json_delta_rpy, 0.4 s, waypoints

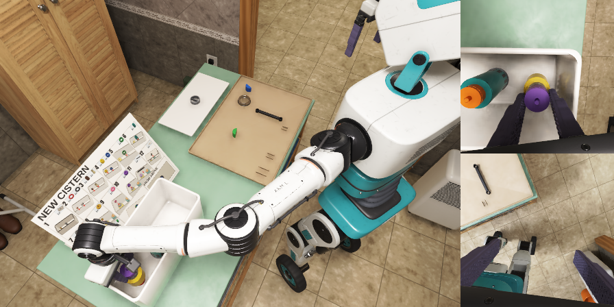R 335 -191 1179, 0 0 -100, 0 -100 0, 128. L 151 808 969, 0 0 -100, -65 76 0, 41. Base. Camera -174 673 1849, 47 -29 -83, -54 -84 0

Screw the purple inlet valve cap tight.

{"right": {"position": {"x": -0.2, "y": 0.4, "z": 0.4}}, "left": {"position": {"x": 0.1, "y": 0.1, "z": 0.0}, "rotation": {"roll": 0.0, "pitch": 0.0, "yaw": -45.1}, "grip": 0.24}}
